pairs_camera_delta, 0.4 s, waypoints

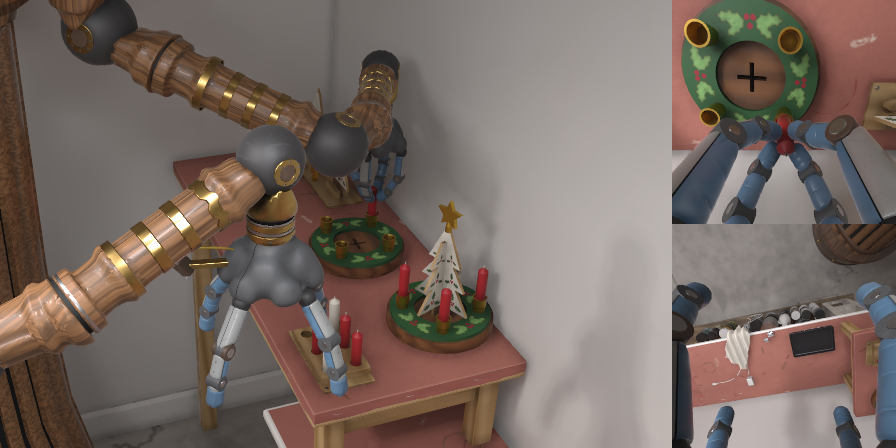R -86 167 1291, -4 86 51, 57 -40 72, 195, tips 0 -110 179, 109 0 179, 0 109 179, -109 0 179. L 82 -72 2144, -3 86 51, -92 -23 32, 17, tips 0 20 179, 17 0 179, 1 -17 179, -20 0 179. Base. Camera 1147, 3 -86 -51

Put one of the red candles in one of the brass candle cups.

R: position x=+0 y=+0 z=+0 rotation rx=+0.0 ry=+0.0 rz=-0.1 | L: position x=+0 y=+0 z=+1 rotation rx=+0.1 ry=+0.0 rz=+0.0 grip=+23 thumb thumb_x=+0 thumb_y=+11 thumb_z=+0 index index_x=+13 index_y=+0 index_z=+0 middle middle_x=+0 middle_y=-14 middle_z=+0 ring ring_x=-10 ring_y=+0 ring_z=+0 | base forward=+0 left=+0 turn_left=+0.0
